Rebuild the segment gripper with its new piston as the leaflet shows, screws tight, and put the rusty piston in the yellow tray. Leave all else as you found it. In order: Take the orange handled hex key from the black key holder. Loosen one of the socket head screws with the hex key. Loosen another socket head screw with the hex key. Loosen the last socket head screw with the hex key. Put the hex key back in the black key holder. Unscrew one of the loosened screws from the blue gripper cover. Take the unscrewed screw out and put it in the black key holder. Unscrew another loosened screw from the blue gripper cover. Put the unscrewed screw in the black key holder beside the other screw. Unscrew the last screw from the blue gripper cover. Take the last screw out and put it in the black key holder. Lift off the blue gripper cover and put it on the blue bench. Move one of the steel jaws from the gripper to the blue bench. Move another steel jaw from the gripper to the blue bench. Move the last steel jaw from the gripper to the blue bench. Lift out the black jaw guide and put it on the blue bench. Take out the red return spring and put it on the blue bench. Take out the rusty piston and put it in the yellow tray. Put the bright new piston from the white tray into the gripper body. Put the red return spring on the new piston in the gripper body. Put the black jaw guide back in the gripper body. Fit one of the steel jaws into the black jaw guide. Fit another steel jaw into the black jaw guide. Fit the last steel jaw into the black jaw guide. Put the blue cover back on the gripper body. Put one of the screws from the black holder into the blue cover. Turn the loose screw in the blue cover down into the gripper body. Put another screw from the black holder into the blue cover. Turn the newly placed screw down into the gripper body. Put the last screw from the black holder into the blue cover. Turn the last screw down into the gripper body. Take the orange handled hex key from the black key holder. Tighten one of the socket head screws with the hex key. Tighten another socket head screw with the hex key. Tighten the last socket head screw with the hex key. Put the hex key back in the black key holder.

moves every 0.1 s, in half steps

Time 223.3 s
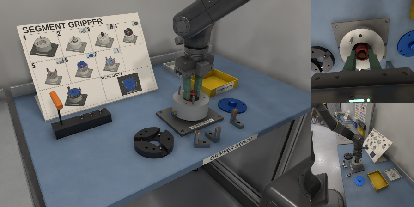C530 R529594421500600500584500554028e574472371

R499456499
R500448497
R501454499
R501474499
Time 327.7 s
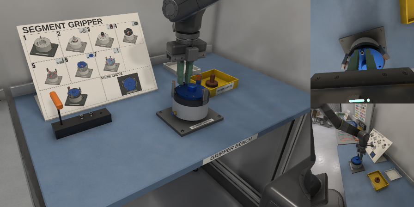C530 R523587430500600500589500546015e573473374

R501498499500394500500
R503500500500394500500
R503500500500394500500
R501500499500396500500
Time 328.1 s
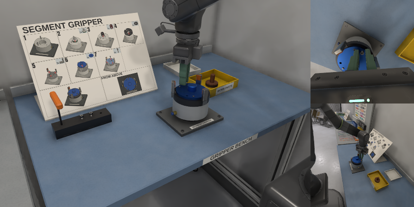C530 R523587430500600500539500592015e573473374

R501498499500396500500
R501498499501394501500
R503498500501394501500
R503498500500394500500
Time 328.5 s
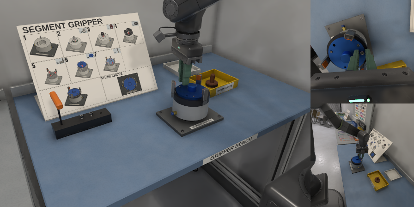C530 R523587429500600500454500589015e573473374

R500498500500394500500
R500500500500394500500
R501500499500394500500
R503500497500394500500
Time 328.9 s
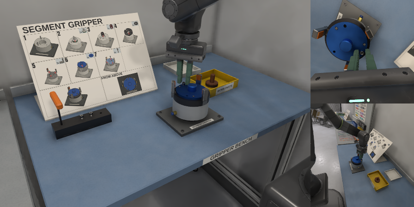C530 R523587430500600500408500539015e572473374

R503500497500394500500
R503502500501394501500
R503502500501394501500
R501498499500402500500
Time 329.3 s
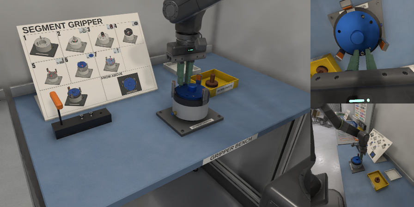C530 R524588430500600500412500453015e572473374

R501498499500438500500
hold
R501500499500496500500
R501498499
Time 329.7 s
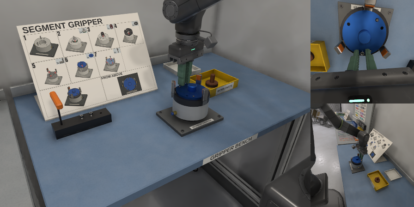C530 R524588430500600500428500431015e572473374

hold
R503498500500502500485
hold
hold
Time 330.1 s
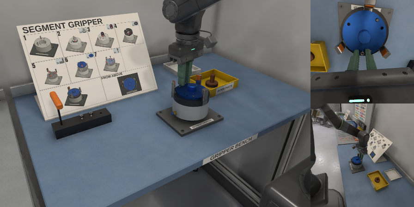C530 R524588430500600500428500431010e572473374

hold
R501498499500506500500
R501498499500544500500
R501498499500584500500
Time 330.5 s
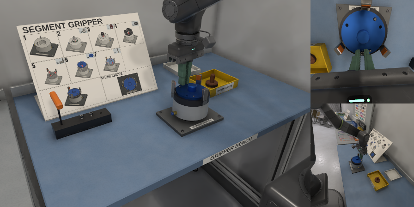C530 R524588430500600500419500441009e572473374

R501498499500602500500
R501498499500604500500
R501498499500606500500
R501498499500606500500
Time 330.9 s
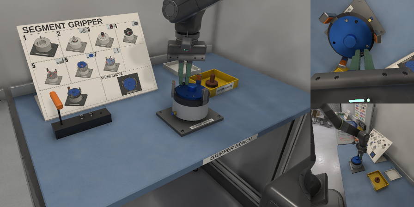C530 R523588429500600500401500514008e572473374

R501498499500606500500
R501498499500606500500
R501498499500606500500
R501498499500606500500
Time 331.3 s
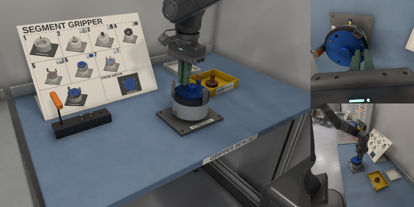C530 R523588429500600500433500574008e572473374

R500498500500606500500
R500498500500606500500
R500498500500606500500
R500498500500606500500
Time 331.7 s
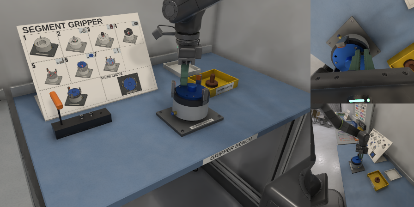C530 R523588430500600500505500600008e572473375

R500498500500606500500
R501498501501604501500
R501498501501604501500
R501498501500606500500
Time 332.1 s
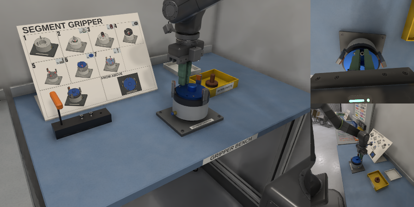C530 R523588430500600500580500560008e572473375

R501498501500606500500
R501498501500606500500
R501498501501606501500
R501498501501606501500
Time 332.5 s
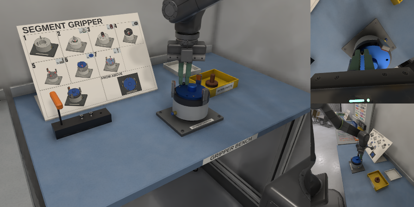C530 R523588430500600499600500495008e572473375

R503498500501606501500
R501498499500606500500
R501498499500606500500
R501498499500606500500
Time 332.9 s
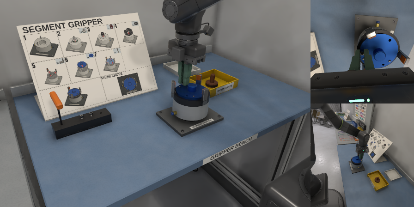C530 R524588430500600500559500419008e572473375

R501498499500606500500
R503498500500606500500
R503498500500606500500
R503498500500598500500
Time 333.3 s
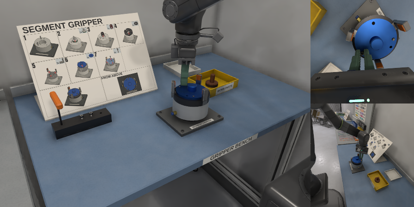C530 R524588430500600499484499401008e572473375

R503498500500562500500
R503498500500524500500
hold
hold
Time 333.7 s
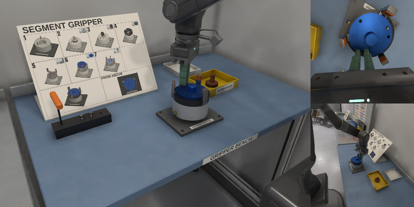C530 R524588430500600499457499410008e572473375

R503498500501498499515
R503498500501500499507
R503498500500500500500
hold
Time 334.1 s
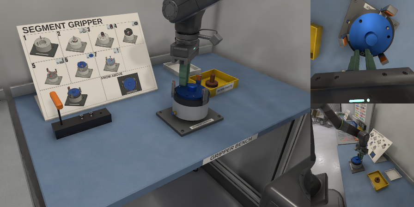C530 R524588430500600500457500410021e572473375

R501498499500492500500
R500496497501456501500
R500494497501416501500
R501496499500398500500
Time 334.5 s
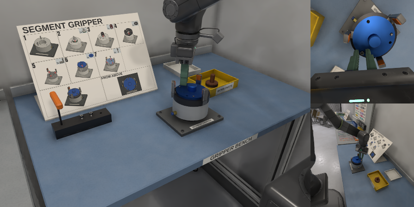C530 R524587430500600500478500402015e573473374

R501498499500396500500
R501500499500394500500
R501498499500394500500
R501498499500394500500
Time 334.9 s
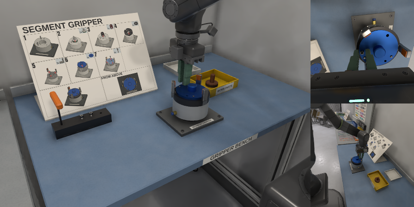C530 R523587430500600500562500421015e573473374

R503498500500394500500
R503498500500394500500
R500498500500394500500
R500498500500394500500
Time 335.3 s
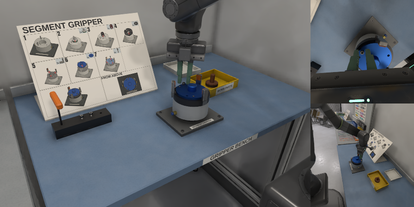C530 R523587430500600500599500488015e573473374

R501500499500394500500
R503500500500394500500
R503500500500394500500
R501498499500394500500
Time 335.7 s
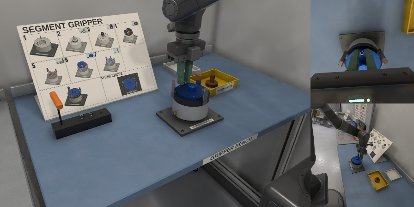C530 R523587430500600500584500554015e573473374

R501498499500394500500
R501498499500394500500
R501498499500394500500
R501498499500394500500
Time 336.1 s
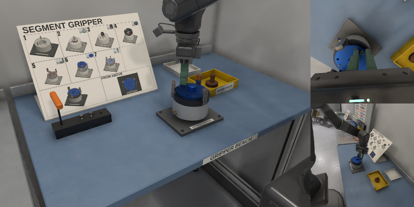C530 R523587430500600500511500599015e573473374

R501500499501394501500
R501500499501394501500
R501498499500394500500
R501498501500396500500
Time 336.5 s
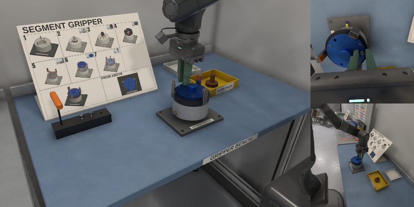C530 R523587429500600500445500583015e573473374

R503500500500396500500
R503500500500394500500
R503498500500394500500
R501500499501394501500
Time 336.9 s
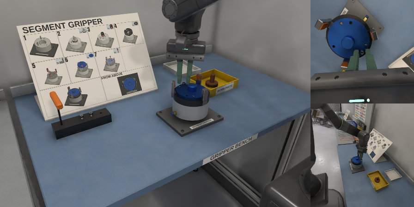C530 R523587430500600500401500511015e572473375

R501502499501394501500
R503500497500394500500
R503500497500402500500
R501498499500438500500
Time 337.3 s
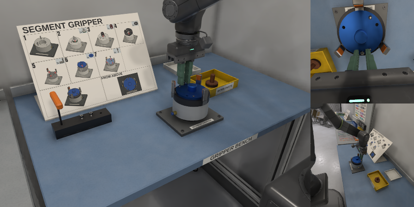C530 R524588430500600500421500439015e572473374

R501498499500476500500
hold
hold
R501500499500502500484
